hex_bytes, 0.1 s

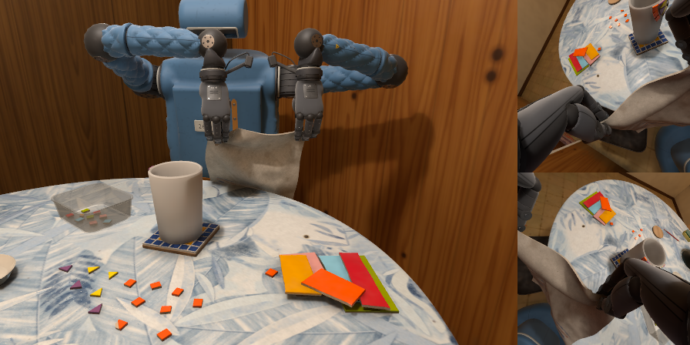R -92 208 879, -3 91 42, 7 42 -90, 0, tips 15 36 124, 24 50 125, 6 51 125, -13 48 121. L 106 207 894, -3 91 42, -7 -42 91, 0, tips 15 -38 124, 24 -51 125, 6 -50 126, -13 -47 121. Camera 1140, 0 33 94, 100 0 0

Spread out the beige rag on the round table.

83190B8347BB7ED7D3FFF8008008008008008008008008008008008007D571384683B8137DCFFF800800800800800800800800800800800800
